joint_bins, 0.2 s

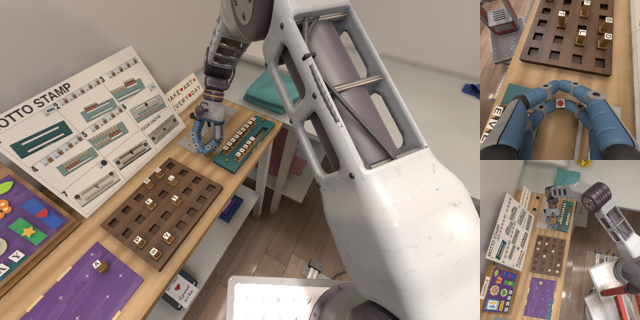R joints -25 58 79 24 72 -62, 741 320 35, -55 17 -82, 29 96 0, 0, tips 18 -6 146, 18 4 146, -18 13 146, -18 -12 146. Torso joints 430. Base. Head 2 52. Camera 278 193 578, 61 2 -79, 4 -100 0

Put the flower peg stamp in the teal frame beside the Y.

128 121 128 127 134 131 1 128 129 128 128 128 128 128 128 128 128 128 128 128 128 128 128 128 128
